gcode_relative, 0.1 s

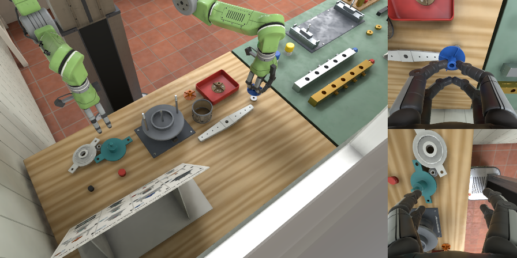R 375 -191 115, 0 0 -100, -100 0 0, 119, tips 19 -67 147, 18 67 147, -18 67 147, -18 -67 147. L 618 367 109, 9 0 -100, 0 100 0, 11, tips 18 12 147, 18 -15 147, -18 -6 143, -18 6 143. Base. Camera 1019 -218 901, -43 30 -85, 58 82 0

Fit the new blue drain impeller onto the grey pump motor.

T1 G91 G1 X0.7 Y0.1 Z-0.3 A0.0 B0.0 C0.0 S118.5
T2 G91 G1 X1.0 Y0.0 Z-0.6 A0.0 B0.0 C0.0 S0.0
